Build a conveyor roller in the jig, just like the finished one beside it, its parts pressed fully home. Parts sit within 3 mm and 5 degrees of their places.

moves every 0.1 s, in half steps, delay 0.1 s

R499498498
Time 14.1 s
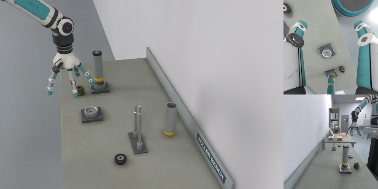C533 R430652503500600500456500590158t500410647i585472647m553573647r447573647l415472647e373529445

B504501500
B513503500
B525505500
R504502500 B535507500
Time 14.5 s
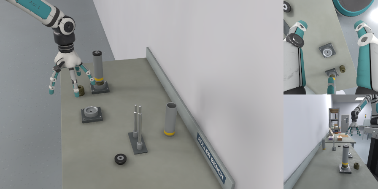C533 R434652507500600500456500590158t500410647i585472647m553573647r447573647l415472647e378529448

B540508500
B539508500
B533506500
B524504500
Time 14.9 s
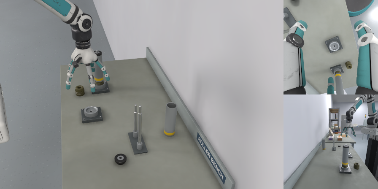C533 R448653517500600499456500590158t500410647i585472647m553573647r447573647l415472647e391529458

B511502500
hold
hold
hold
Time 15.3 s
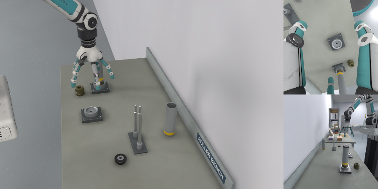C533 R450652518500600500456500590158t500410647i585472647m553573647r447573647l415472647e393528460

hold
hold
hold
hold
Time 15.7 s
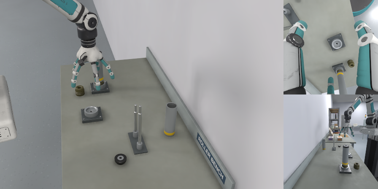C533 R450653519500600500456500590158t500410647i585472647m553573647r447573647l415472647e393529460

R487508514t500501500i499500500m499499500r501499500l501500500
R475520537t500504500i496501500m497496500r503496500l504501500
R462534560t500508500i493503500m496494500r504494500l507503500
R454542574t500510500i491503500m495493500r505493500l509503500
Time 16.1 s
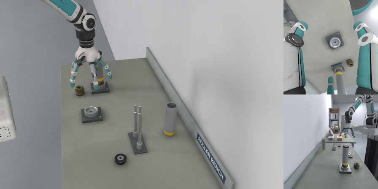C533 R447656525500600500456500590157t500413647i582473647m551570647r449570647l418473647e394530463

R451544582t500510500i490503500m494492500r506492500l510503500
R452544583t500508500i490503500m494491500r506491500l510503500
R454546582t500506500i490503500m494491500r506491500l510503500
R457546583t500505500i490503500m494491500r506491500l510503500
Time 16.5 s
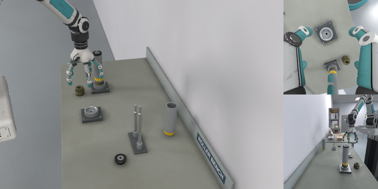C533 R435667546500600499456501590129t500426647i569478647m543558647r457558647l431478647e396538479

R459546587t500506500i490504500m493491500r507491500l510504500
R460546588t500506500i490504500m493491500r507491500l510504500
R461546586t500508500i490504500m493491500r507491500l510504500
R461546586t500508500i489503500m494491500r506491500l511503500
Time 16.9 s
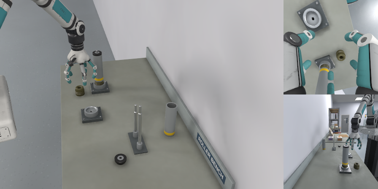C533 R428677563500600499456501590110t500433647i558481647m535549647r464549647l442481647e396546491

R461550583t500509500i489503500m493491500r507491500l511503500
R465552577t500509500i489503500m493491500r507491500l511503500
R474548556t500508500i489504500m493491500r507491500l511504500
R483538532t500509500i489504500m494491500r506491500l511504500
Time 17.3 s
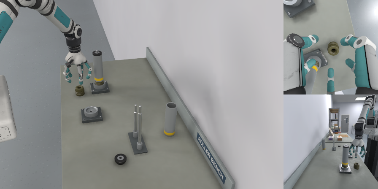C533 R420688581500600499456501590085t500444647i546485647m528538647r472538647l454485647e394560504

R493518513t500510500i494502500m497495500r503495500l506502500
Rt500511500i496501500m498496500r502496500l504501500
Rt500511500
Rt500507498i489503497m493491497r507491497l511503497
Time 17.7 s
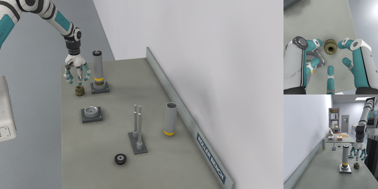C533 R418692584500600500456500590064t500458647i537488647m523531647r477531647l463488647e394566508

Rt500502500i499500500m499500500r501500500l501500500
Rt500502499i498501499m499499499r501499499l502501499
Rt500501501i504499501m503504501r497504501l496499501
R500496496t500501500
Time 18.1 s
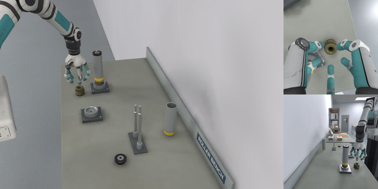C533 R419692584500600500456500590057t500462646i534489646m521529646r479529646l466489646e394565508

hold
R498496496
hold
hold
R499514503
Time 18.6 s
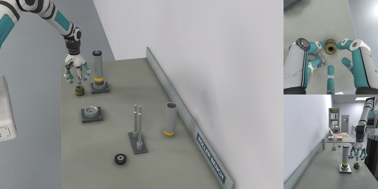C533 R418692584500600500456500590060t500462646i536488647m522531647r478531647l464488647e394565508

R501530506
R500544509
R499548507
R499548503
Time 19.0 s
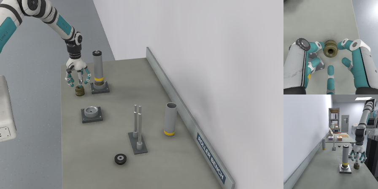C533 R419701586500600499456500590060t500462646i536488647m522531647r478531647l464488647e395572512

R500542500502500499500
R501536497
R500530496
R499516498
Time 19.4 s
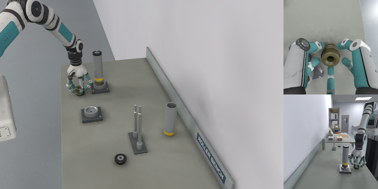C533 R419710586500600500456500590060t500462646i536488647m522531647r478531647l464488647e395578514

hold
R499496498
hold
Rt500501500i498501500m499499500r501499500l502501500
Rt500505500i495502500m497496500r503496500l505502500
Rt500508500i492503500m495493500r505493500l508503500
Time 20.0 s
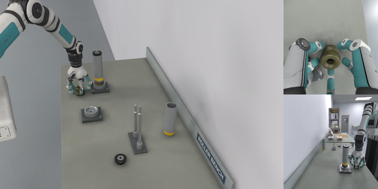C533 R419711586500600500456500590059t500463646i535489647m522530647r478530647l465489647e395579514

Rt500510500i495501500l505501500
Rt500505500i495501500l505501500
Rt500500499i498500499m499498499r501499499l502501499
Rt500510495i484505493m490486493r510486493l516506493
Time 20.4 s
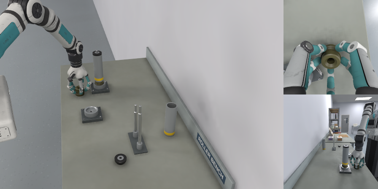C533 R419711586500600500456500590047t500469646i529491647m519525647r481526647l470490647e395579514

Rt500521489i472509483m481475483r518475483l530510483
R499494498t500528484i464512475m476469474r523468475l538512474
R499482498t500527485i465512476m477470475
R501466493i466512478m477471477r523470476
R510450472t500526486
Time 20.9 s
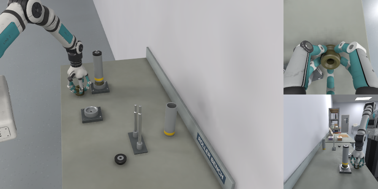C533 R419709586500600500456500590042t500472645i526491645m518523645r482524646l471491646e395578514

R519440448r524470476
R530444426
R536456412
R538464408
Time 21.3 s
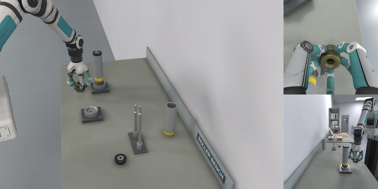C533 R424697574500600501456500590042t500472645i526492645m518523645r482524646l471491646e398561504

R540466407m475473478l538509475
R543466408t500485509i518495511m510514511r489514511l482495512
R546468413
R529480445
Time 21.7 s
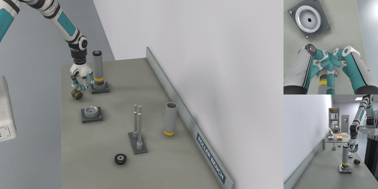C533 R433690554500600501456499590015t500482642i512495640m508512641r492512641l488495640e401550492

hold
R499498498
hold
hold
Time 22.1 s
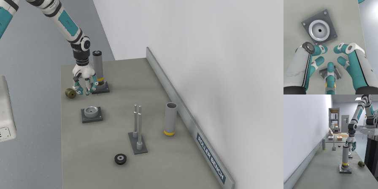C533 R436689550500600500456500590036t500474647i524492646m515521646r484521647l476492646e402549491

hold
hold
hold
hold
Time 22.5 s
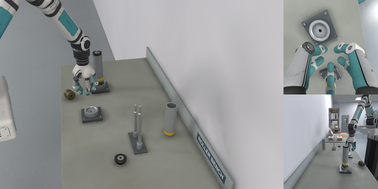C533 R436689550500600500456500590037t500474647i524492646m515521646r484521647l476492646e402549491

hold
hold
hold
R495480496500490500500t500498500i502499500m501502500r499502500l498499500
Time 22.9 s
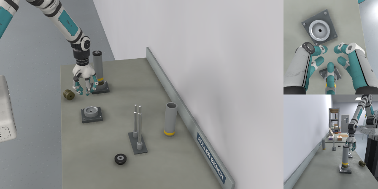C533 R436689550500600500456500590037t500474647i524492646m515521646r484521647l476492646e402549491

R492462493500478500500t500495500i506498500m504505500r497504500l494498500
R488450491500470500500t500492500i509497500m505507500r495507500l491497500
R486446492500468500500t500490500i510497500m506508500r494508500l490497500
R486442492500468500500t500493500
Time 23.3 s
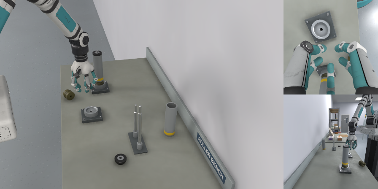C533 R434681549500600500441500581049t500467647i531490646m519526646r481526647l469490646e398543486

R488444491500468500500
R489450492500472500500
R490460494500476500500
R494476494
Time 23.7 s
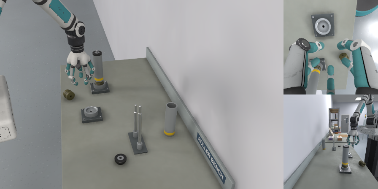C533 R431670547500600500424500566060t500462647i536488646m522531646r478531647l464488646e394538480

hold
hold
hold
B500501500
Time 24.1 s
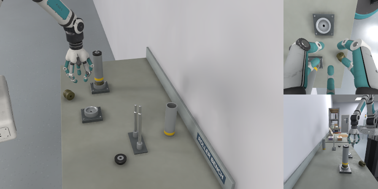C533 R431668547500600500422500563060t500462647i536488646m522531646r478531647l464488646e394537480

B502508503
R499498498500498500500 B505520507
B508535512
B510546515
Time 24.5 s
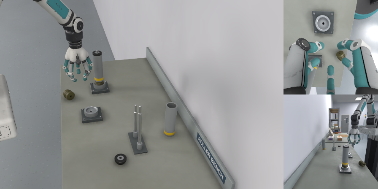C533 R428668553500600501421500561060t500462647i536488646m522531646r478531647l464488646e391538489

B512554518
B512557519
B512555519
B511549517
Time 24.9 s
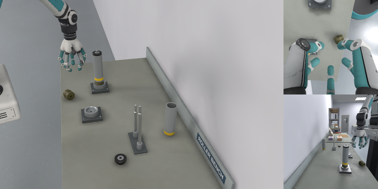C533 R417668578500600500418500557060t500462647i536488646m522531646r478531647l464488646e384538508

B509539514
R501496493 B506527509
B502512504
hold
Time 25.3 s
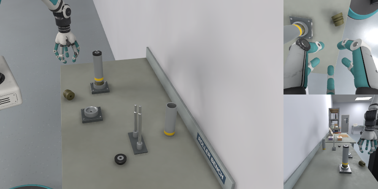C533 R406668598500600500416500554060t500462647i536488646m522531646r478531647l464488646e376537526

hold
hold
hold
hold
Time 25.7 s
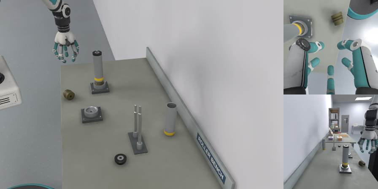C533 R406668597500600500416500554060t500462647i536488646m522531646r478531647l464488646e376537527

hold
hold
R492512493490496494500t500501500m500499500r501499500l501500500
R482526492480490488500t500503500i497501500m498498500r502498500l503501500
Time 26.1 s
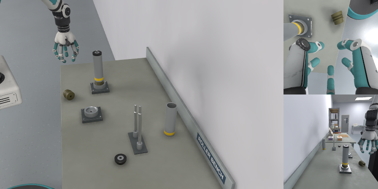C533 R405668598501600499415501553060t500462647i536488646m522531646r478531647l464488646e375538529

R477532492475488484500t500507498i491503498m494492497r506492497l510503497
R478532489474488482500t500501500i500500501m500499500r501499500l501500500
R479534487474486482500t500500501i500500501m500500501r500499500l500500501
R482534487474486482500t500498501r498502501
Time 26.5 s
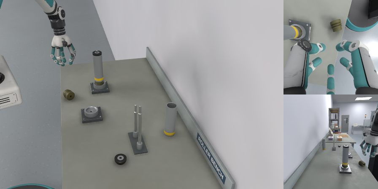C533 R401676596513597481412521543051t500466646i532489646m519527646r481527646l469490646e372545538

R481536486474488482500
R482536485474488482500
R483536486474488482500
R485536485475486484500
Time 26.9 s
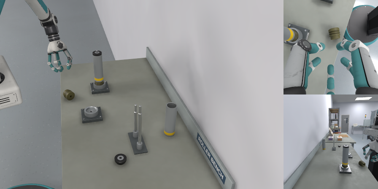C533 R398683593528589464413539529054t500465647i533489647m520528647r480528646l467489647e367554548

R488538482475486484500
R491538480474488482500
R496538480474488482500
R500536479475488484500
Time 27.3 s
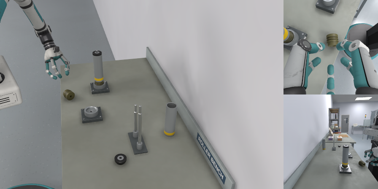C533 R396691590541578452416552513054t500465647i533489647m520528647r479528646l467489647e364563555

R505532479479490487500
R507526480486492492500
R506514485495496496500
hold
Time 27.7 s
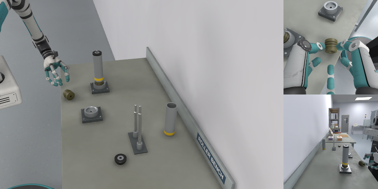C533 R397698585552565445421561498054t500465647i533489647m520528647r479528646l467489647e361573561

R500496496500500500500
hold
R501500497
R508510489
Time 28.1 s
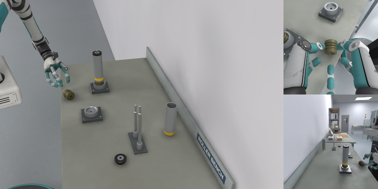C533 R397698585553564444421562497054t500465647i533489647m520528647r479528646l467489647e361574561

R518522479
R523528471500502500500
R523528471
R520522478
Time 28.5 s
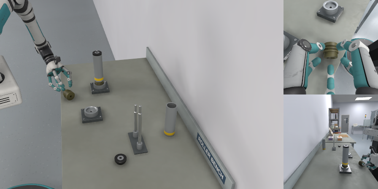C533 R401703580552564444421562498054t500465647i533489647m520528647r479528646l467489647e363576562

R514516483
R508508489
hold
hold
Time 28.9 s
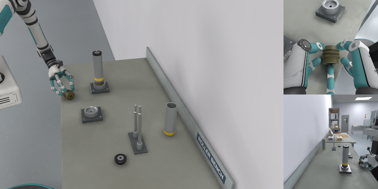C533 R404707578552564444421562498054t500465647i533489647m520528647r479528646l467489647e366578563

hold
Rt500504500i496501500m498496500r502498501l504501500
Rt500507500i493502500m496494500r504495501l507502500
Rt500510500i490503500m494491500r506493500l510503500
Rt500511500i489504500m493491500r506491500l511504500
Rt500511500i489504500m496495500r507491500l506502500
